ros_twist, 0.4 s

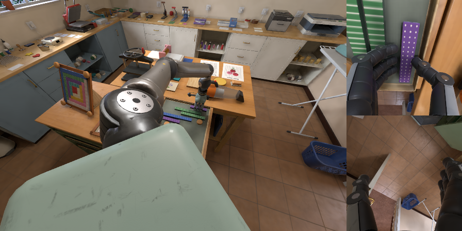R 390 -358 443, 0 0 -100, 0 100 0, 126, tips 0 -75 145, 23 74 147, 0 74 147, -23 74 147. L 537 543 31, 2 1 -100, 69 72 2, 25, tips 0 22 145, 23 -20 146, 0 -20 147, -23 -20 146. Base. Head 64 52. Camera 85 68 727, 27 55 -79, 90 -44 0

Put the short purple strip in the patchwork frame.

right_twist: {linear: {x: 0.000, y: 0.000, z: 0.000}, angular: {x: 0.00, y: 0.00, z: 0.00}}
right_gripper: {position: 0.126}
right_thumb: {thumb_x: 0.000, thumb_y: 0.000, thumb_z: 0.000}
right_index: {index_x: 0.000, index_y: 0.000, index_z: 0.000}
right_middle: {middle_x: 0.000, middle_y: 0.000, middle_z: 0.000}
right_ring: {ring_x: 0.000, ring_y: 0.000, ring_z: 0.000}
left_twist: {linear: {x: -0.015, y: -0.011, z: 0.000}, angular: {x: -0.06, y: 0.08, z: 0.00}}
left_gripper: {position: 0.026}
left_thumb: {thumb_x: 0.000, thumb_y: 0.003, thumb_z: 0.000}
left_index: {index_x: 0.000, index_y: -0.004, index_z: 0.002}
left_middle: {middle_x: 0.000, middle_y: -0.003, middle_z: 0.000}
left_ring: {ring_x: 0.000, ring_y: -0.004, ring_z: 0.002}
cmd_vel: {linear: {x: 0.000, y: 0.000}, angular: {z: 0.000}}
head: {pan: 0.00, tilt: 0.00}
